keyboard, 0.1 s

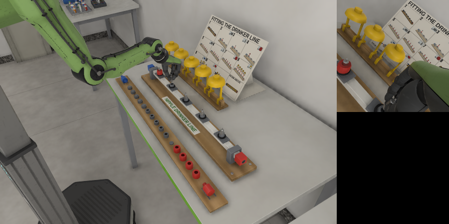R -30 658 1059, -1 100 0, 74 0 68, 2, tips 16 38 124, 24 56 125, 6 53 124, -10 43 56. Base. Camera 786, -4 63 77, 100 7 0

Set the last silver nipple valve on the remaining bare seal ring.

> d1 f1 l1 x2
